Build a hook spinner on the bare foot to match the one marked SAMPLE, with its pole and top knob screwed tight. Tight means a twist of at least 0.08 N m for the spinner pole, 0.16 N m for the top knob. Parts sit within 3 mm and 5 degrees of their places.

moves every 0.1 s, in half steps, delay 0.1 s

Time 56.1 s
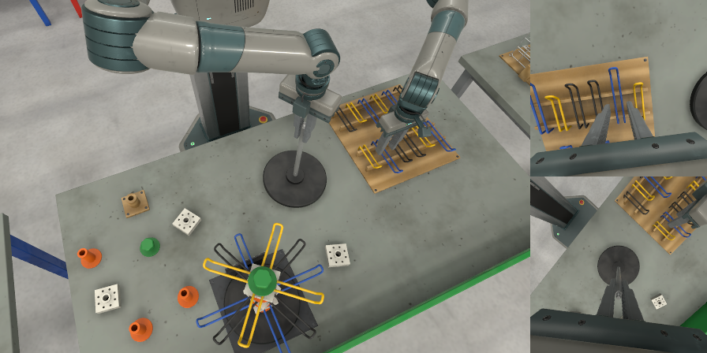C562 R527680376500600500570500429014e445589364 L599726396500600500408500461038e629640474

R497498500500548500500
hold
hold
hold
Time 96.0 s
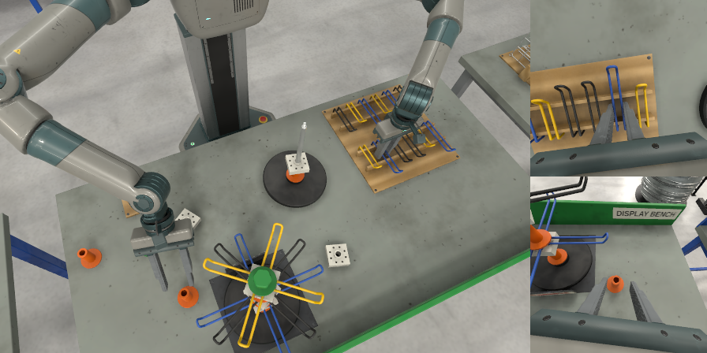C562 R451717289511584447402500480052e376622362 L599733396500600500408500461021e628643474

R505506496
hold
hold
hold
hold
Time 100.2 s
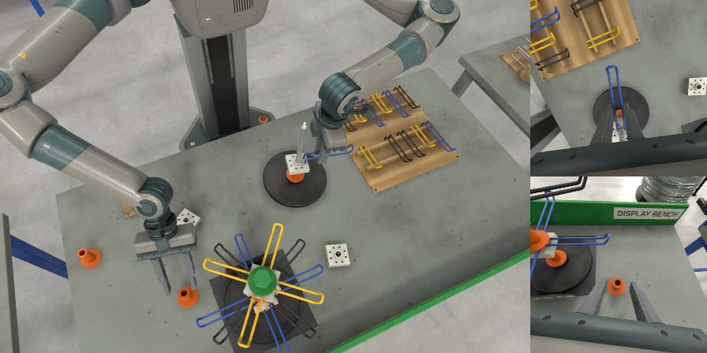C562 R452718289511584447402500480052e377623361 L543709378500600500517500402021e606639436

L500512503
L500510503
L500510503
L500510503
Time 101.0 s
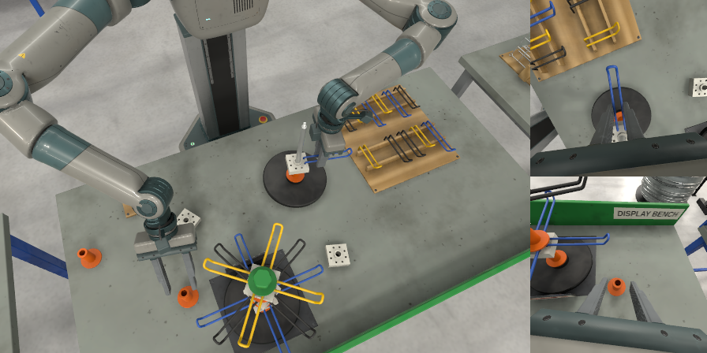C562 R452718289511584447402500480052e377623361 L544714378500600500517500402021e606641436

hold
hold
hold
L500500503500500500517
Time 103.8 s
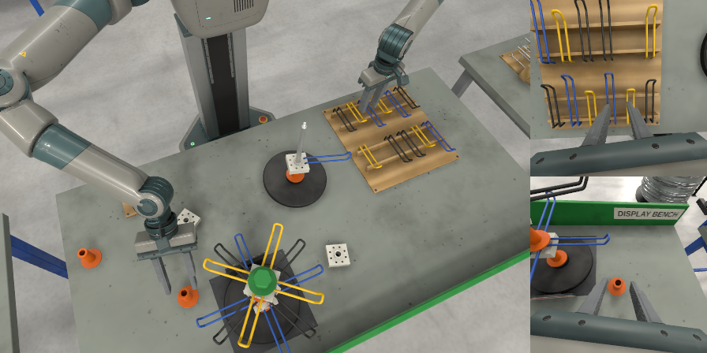C562 R452718289511584447402500480052e377623361 L592724438500600500410500456038e634638510

L513510519
hold
hold
L499498502
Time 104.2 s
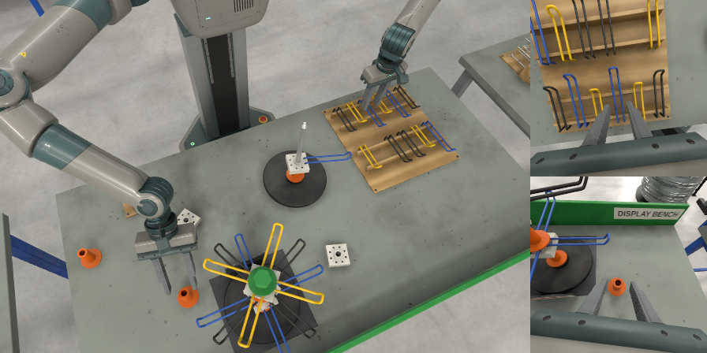C562 R452718289511584447402500480052e377623361 L594725441500600500408500461038e634638513

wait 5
L497498500
hold
hold
hold
L499506502
L499516502
L499530502
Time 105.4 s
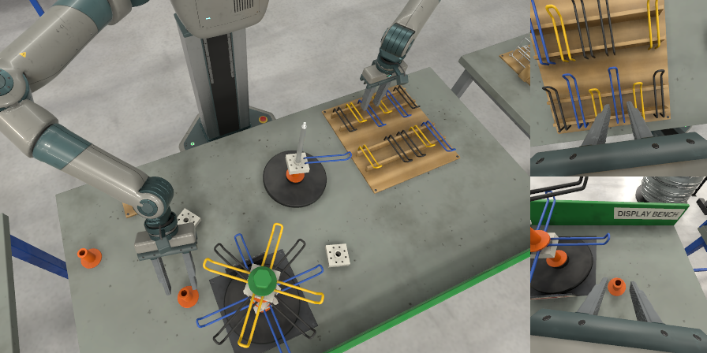C562 R452718289511584447402500480052e377623361 L593726441500600500408500461038e634638512

L499538502
L499534502
L497524500e501502488
Le500502490
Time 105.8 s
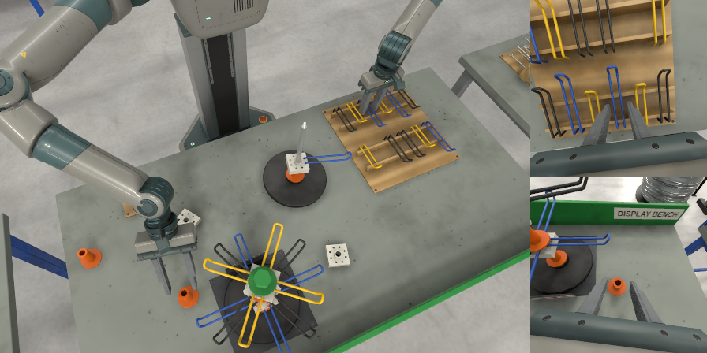C562 R452718289511584447402500480052e377623361 L593733441500600500408500460038e634640511

hold
L499500502
hold
hold
L499498502500500500462
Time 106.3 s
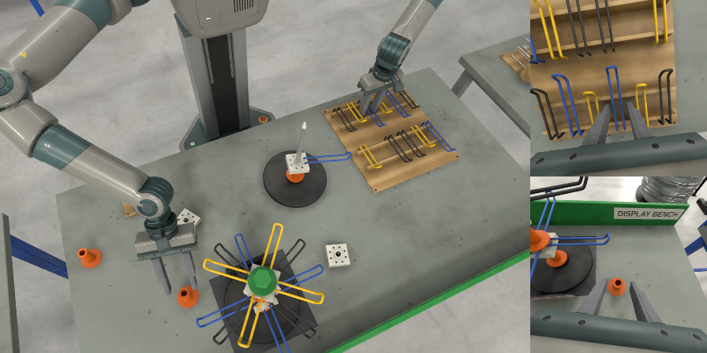C562 R452718289511584447402500480052e377623361 L593733440500600500408500461038e634640511

hold
hold
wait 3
L499486502
L497470500500502500500
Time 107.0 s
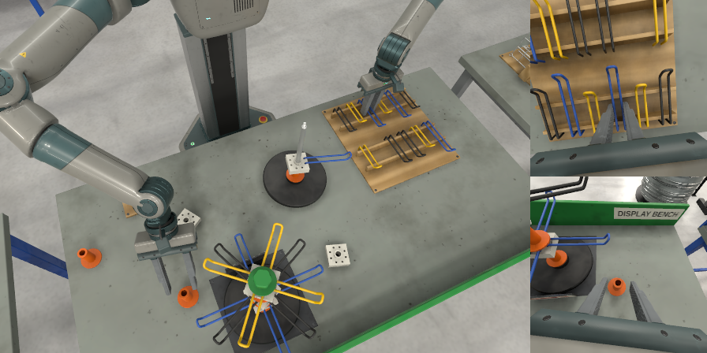C562 R452718289511584447402500480052e377623361 L593733440500600500408500461021e634640511

L488446496500506500500
L473424490500514500500
L446408479498528499500e503472455
L422398468498542499500
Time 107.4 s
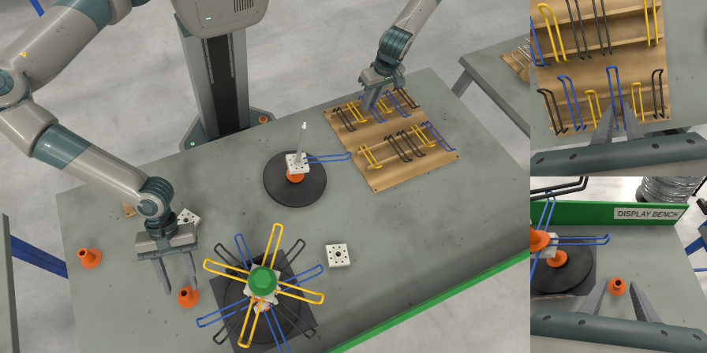C562 R452718289511584447402500480052e377623361 L591724439500600500406500465021e635637509

L406396462498550499500
L399394459500554500500
L397396458500556500500
L395398457500556500500
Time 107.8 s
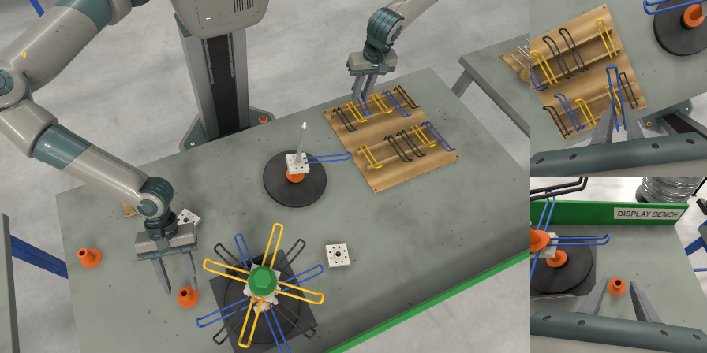C562 R452718289511584447402500481052e377623361 L575706432500600498400500494021e634631491

Re503502500 L393406453499556502500e466450365
L391416446499556502500e455450360
L388432440499556502500e445452360
L387446431499554502500e435462360
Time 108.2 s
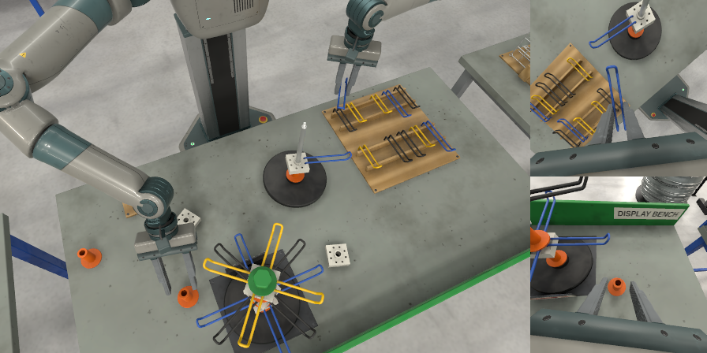C562 R452718289511584447402500480052e377623361 L557690423500600498404500528021e627623467

L384462424497554500500e425480360
L385472417497556500500e418488364
L381484412498556503500e410498371
L380494409498556503500e401500380
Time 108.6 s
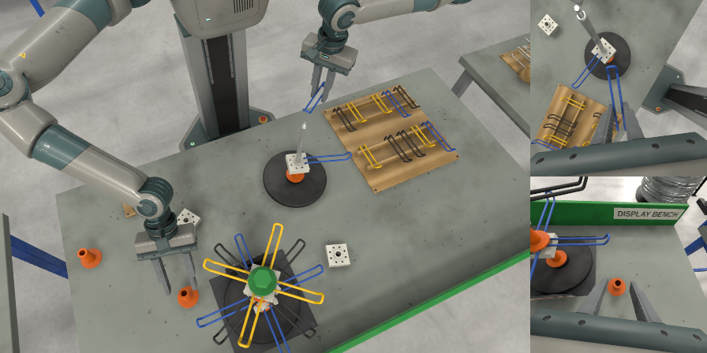C562 R452718289511584447402500480052e377623361 L537683409499600498419500558021e613619443

L384504407498556503500
L394512407496556502500
L413526408495556504500
L433544412495556504500
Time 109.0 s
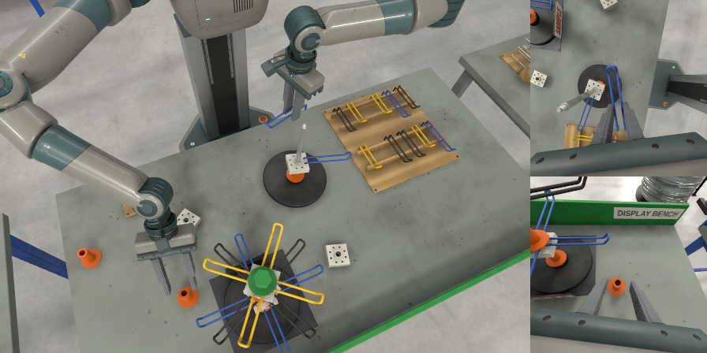C562 R452718289511584447402500480052e377623361 L517684393497600499443500582021e595621425

L460568415496554502500
L482584418496552502500
L501590434498544503500
L509584453498532503500
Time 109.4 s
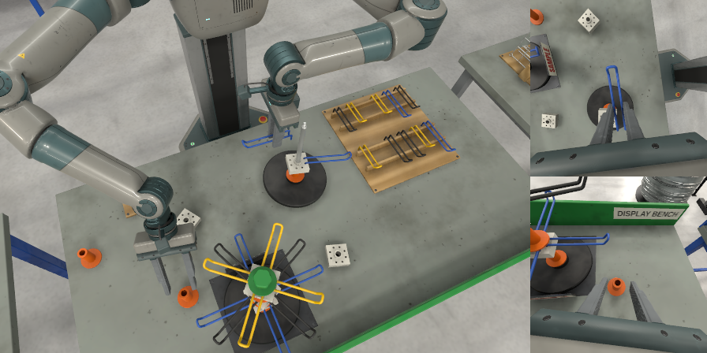C562 R452718289511584447402500480052e377623361 L510696378495600499472499596021e587630419

L510562473497520500500
L508540489
hold
L503506502
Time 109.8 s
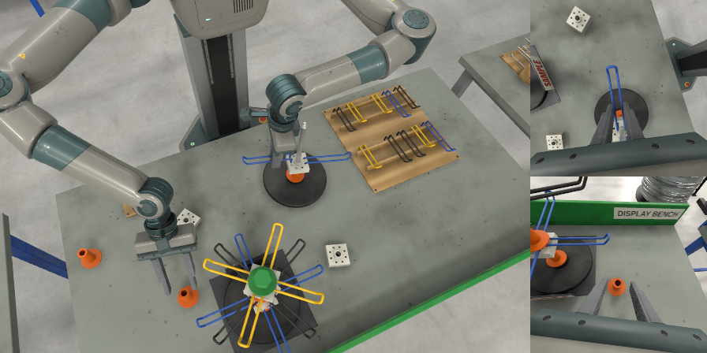C562 R452718289511584447402500480052e377623361 L511706373495600499484500599021e586636418

hold
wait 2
L502498501
hold
hold
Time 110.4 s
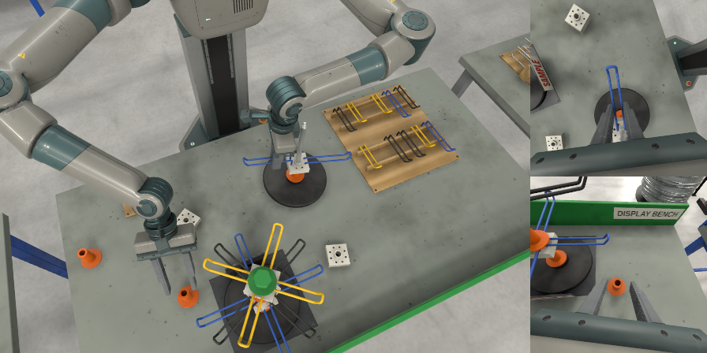C562 R452718289511584447402500480052e377623361 L511707373495600499484500599021e587636419

L500498503
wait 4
L502498504
L504498505
hold
hold
hold
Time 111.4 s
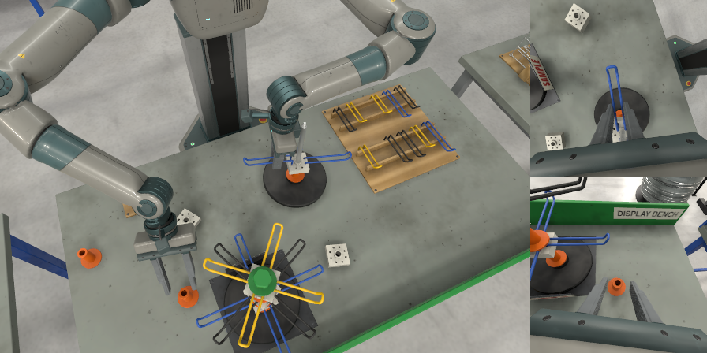C562 R452718289511584447402500480052e377623361 L511707373495600499484500599021e587636419

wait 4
L500500503
hold
L500504503
L502506504
L501508506
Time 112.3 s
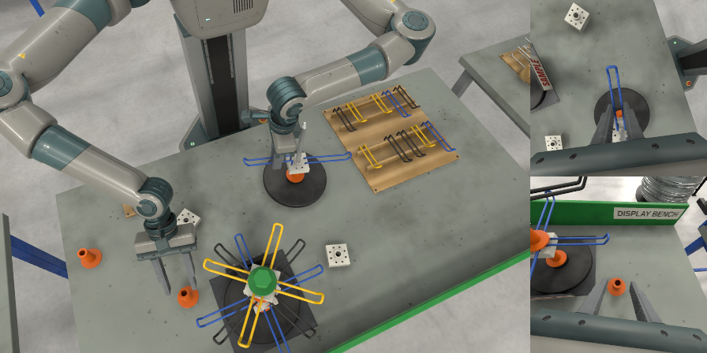C562 R452718289511584447402500480052e377623361 L511708373495600499484500599021e587636419

L499510504
L500510503
L500512503
L500512503
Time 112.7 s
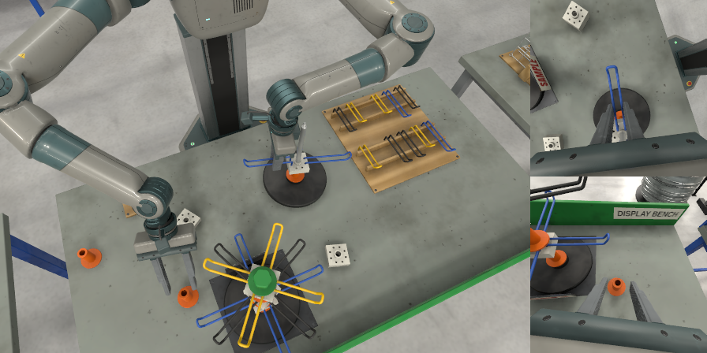C562 R452718289511584447402500480052e377623361 L511710373495600499484500599021e587638419

L500512503
L500510503
L500510503
L500508503
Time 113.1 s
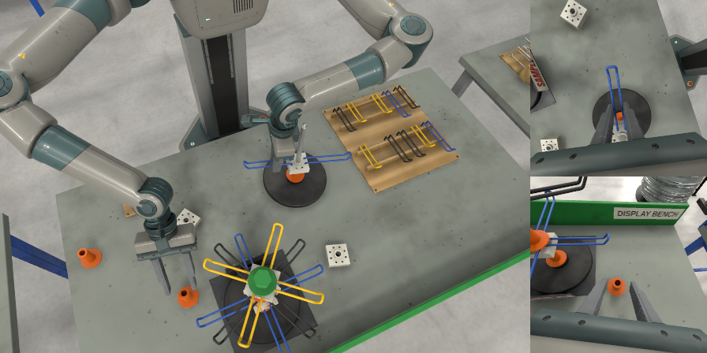C562 R452718289511584447402500480052e377623361 L511712373495600499484500599021e587639419

L500506503
hold
hold
hold
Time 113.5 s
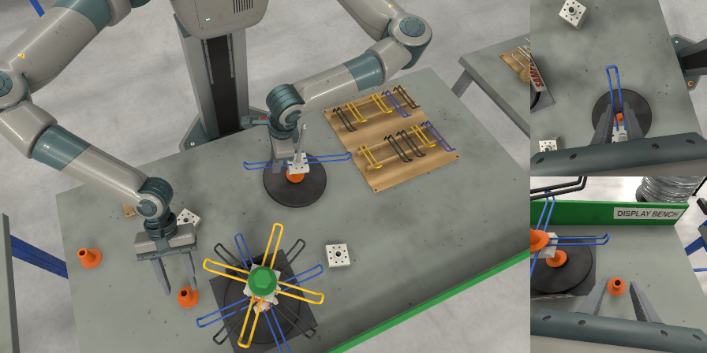C562 R452718289511584447402500480052e377623361 L511713373495600499484500599021e586640419

L500500503499500502517
hold
hold
hold
L500490503
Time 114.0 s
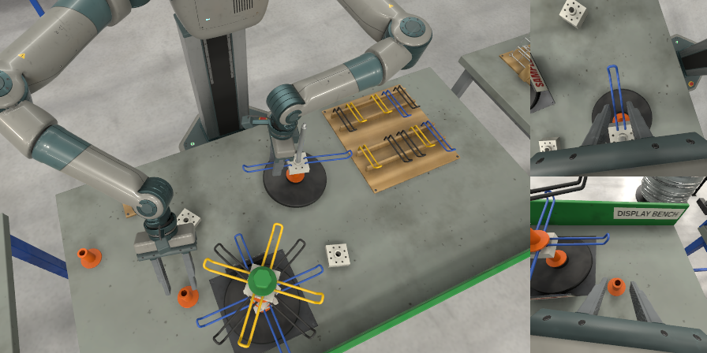C562 R452718289511584447402500480052e377623361 L511713373494600498484501599038e587640419

L500478503
L501454506500496500500
L499426514500490500500e506450499
L499398526498482499500e507434500
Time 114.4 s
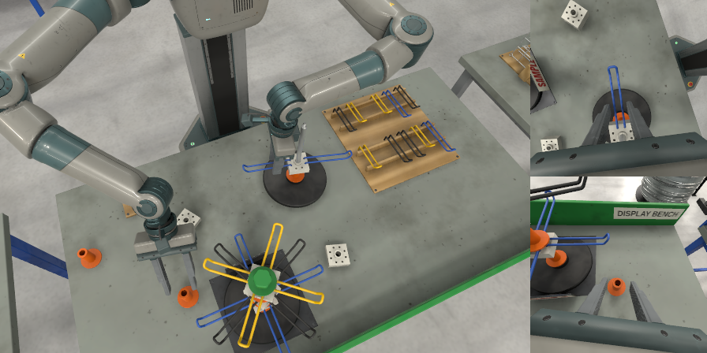C562 R452718289511584447402500480052e377623361 L511709373494600498483501598038e587636419

L497382542501472498500
L503378554501466498500
L512384563501460498500
L527398569501458498500
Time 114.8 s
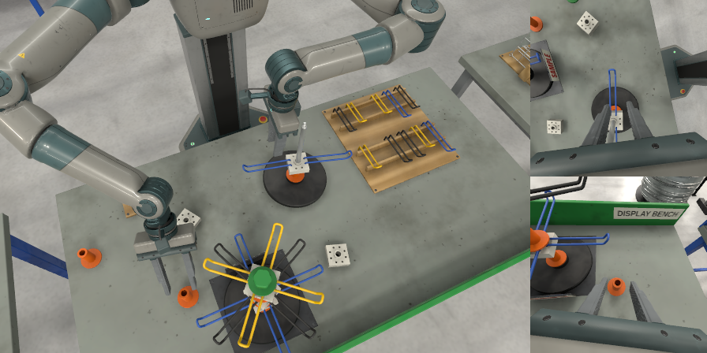C562 R452718289511584447402500480052e377623361 L511689380495600497467501594038e590623421

L542414572503458500500
L561434576503458500500
L578452580503458500500
L594470585503458500500e583480584
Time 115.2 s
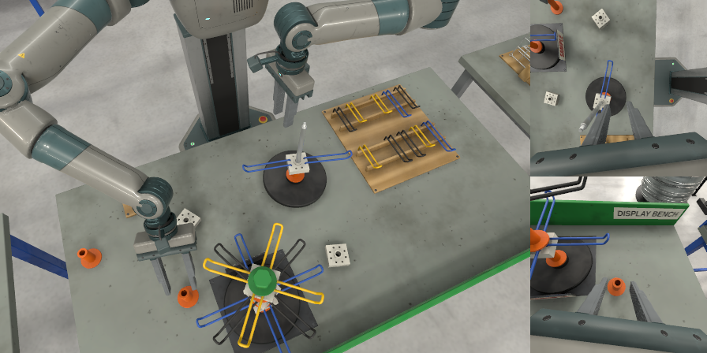C562 R452718289511584447402500480052e377623361 L518675392497600496444501583038e600614430

L609484588503458500500e590484601
L617494591503458500500e595498615
L621498592503458500500e591502627
L622500590503458500500
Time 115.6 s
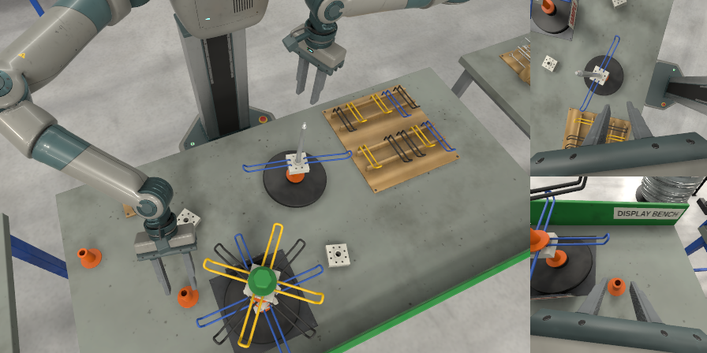C562 R452718289511584447402500480052e377623361 L536672407498600496425501566038e616613449

L621506589504456498500
L619514585504456498500
L615524580504458498500
L612538573503458500500
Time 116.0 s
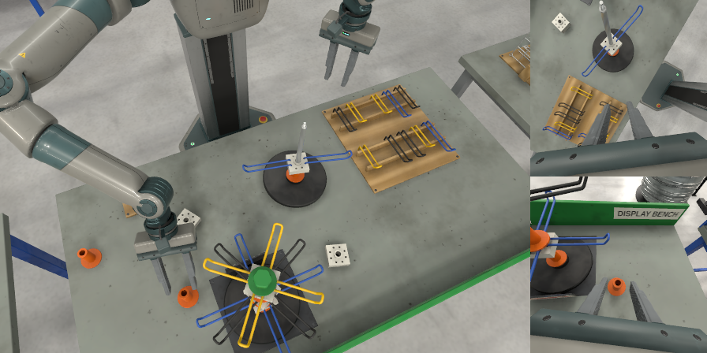C562 R452718289511584447402500480052e377623361 L557674422499600497411500545038e629616474

L610550567503458500500
L606566561503458500500e526538635
L604578555501458498500
L600590550501458498500
